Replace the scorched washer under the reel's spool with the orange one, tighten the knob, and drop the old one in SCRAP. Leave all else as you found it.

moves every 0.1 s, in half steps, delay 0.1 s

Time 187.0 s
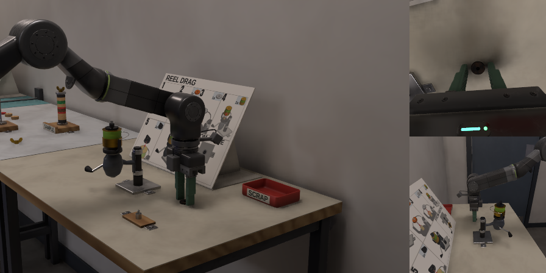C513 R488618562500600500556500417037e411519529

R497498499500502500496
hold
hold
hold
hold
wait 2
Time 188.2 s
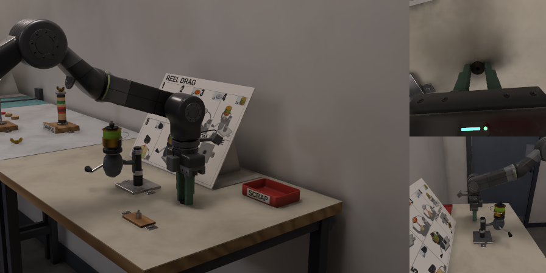C513 R488618562500600500555500417026e411519529

R497498499
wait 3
R499486498
R502472499501500497500
R508458499503500492500
R513454501508500488500
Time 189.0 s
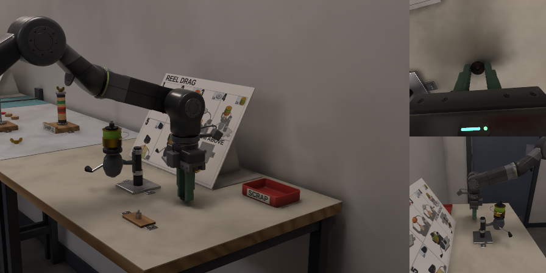C513 R489613562503600501555499417026e410516528

R524452501512500482500
R534452504515500477500
R545454506516500475500
R556456506517500472500
R565464507521500470500
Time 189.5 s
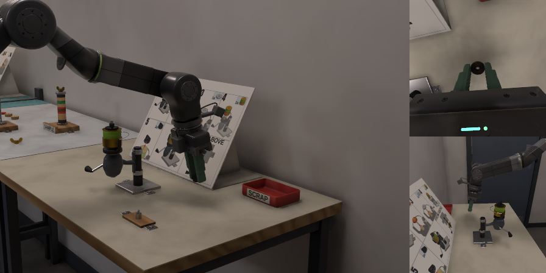C513 R500601564523596514555499417026e407508523

R570474509520500469500
R575482511520500469500
R578490513518500469500
R577500511517500472500
R576506509516500475500
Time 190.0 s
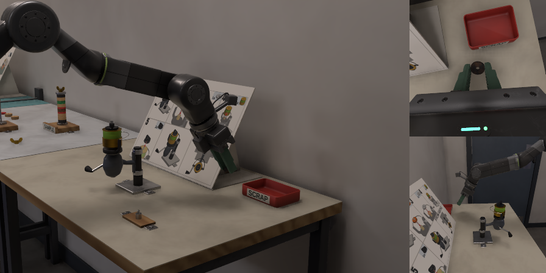C513 R520598567547583530555499416026e412512521

R570516509514500480500
R566522511511500485500
R560528511507500491500
R551532510504500494500
R538536509
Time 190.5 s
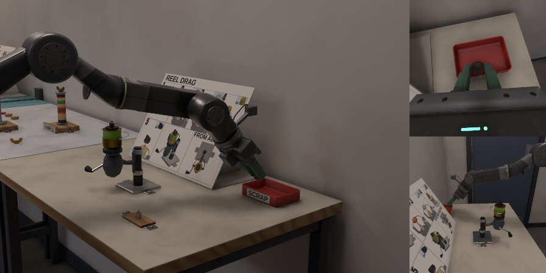C513 R537604570556575536555500416026e421529522

R528536506
R521532505
R514528503
R506516500
hold
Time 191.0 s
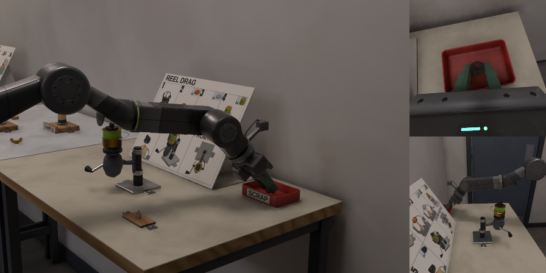C513 R543612571556574537555500416026e424542523

hold
hold
R497498499500500500520
hold
hold
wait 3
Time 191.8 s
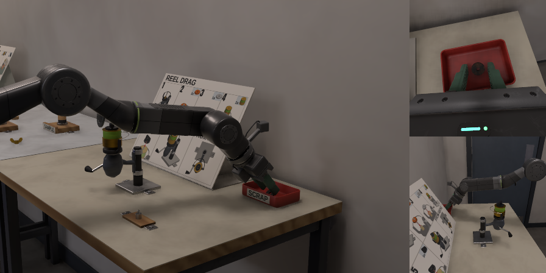C513 R543612571556574537555500416046e424542523

R497496499
R490484495
R484470491
R477456485
R473454480498500501507
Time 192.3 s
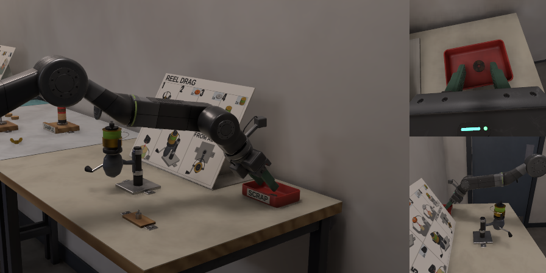C513 R540607570556574537555500416046e422534522

R466448473
R462446468499500503514
R456442459496500506500
R450442455493500509515
R444440451494500511500
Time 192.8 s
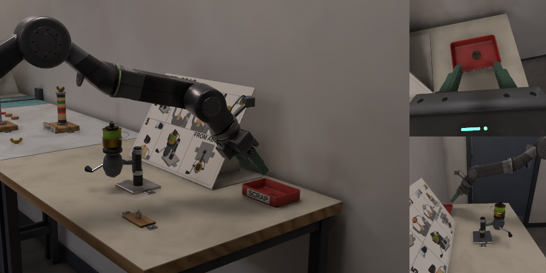C513 R530593561554577534555499416067e415513517

R438440447492500514507
R436442441489498517500
R436446439488498518507
R434450436488500520500
R429452433486500520507
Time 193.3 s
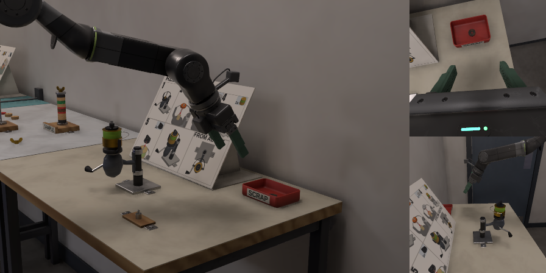C513 R513578545542586527555500417081e404494508

R426454432486500520500
R426458432487500522500
R429462429485500523500
R430466431485500523500
R431468433486500520500
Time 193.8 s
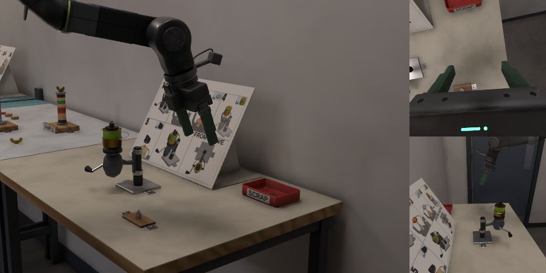C513 R495568527525595516556500417088e394482500

R431470434486500520503
R432472436486500520500
R436476441488500520500
R440478444489500517500
R443482447489500515500
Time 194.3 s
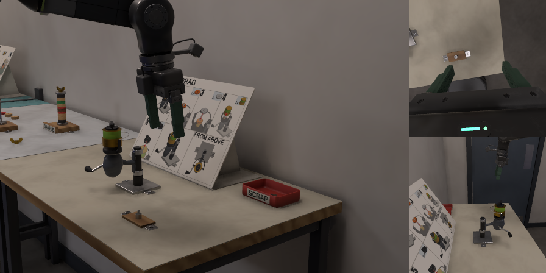C513 R478561510509599506556500417091e385475493

R450484453490500513500
R456488459494500511500
R461490466495500508500
R468492474
R482496486
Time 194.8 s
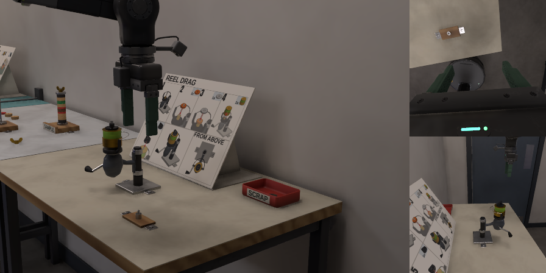C513 R467558500501600500556500417091e379471489

R493498494
hold
hold
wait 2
R496498501
R497498503
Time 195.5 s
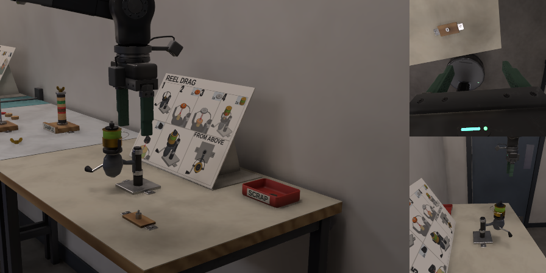C513 R466558499501600500556500417091e378470489

hold
hold
hold
hold
hold
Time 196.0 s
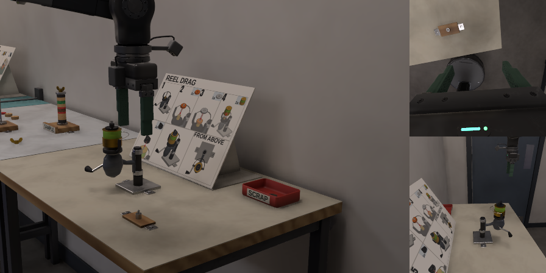C513 R466558500501600500556500417091e378470489

hold
hold
hold
hold
hold
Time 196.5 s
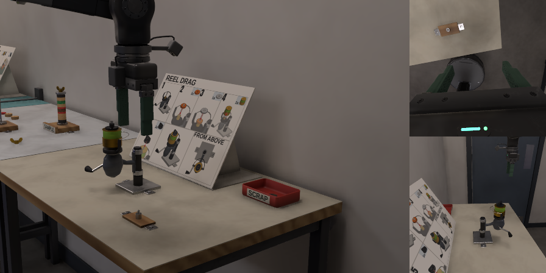C513 R466558500501600500556500417091e378470489

done
